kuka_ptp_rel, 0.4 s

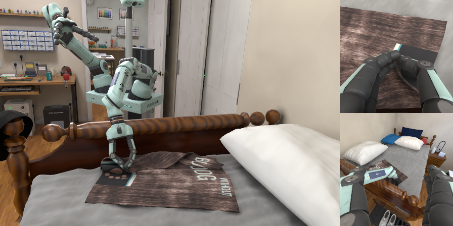R joints -10 52 55 52 -37 54 44, 710 242 1450, 30 87 -39, 94 -33 0, 152, tips 0 -92 177, 15 91 178, -15 91 178. L joints 7 64 -34 46 -24 50 110, 815 598 955, 26 44 -86, 71 -69 -13, 0, tips 0 9 177, 15 -1 177, -15 -7 179. Torso joints 578. Camera 1598 1186 1526, -85 -42 -32, -46 89 5

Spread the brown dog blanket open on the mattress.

L: PTP_REL {A1 -2.38, A2 -7.92, A3 3.26, A4 5.30, A5 0.97, A6 4.34, A7 -4.34}
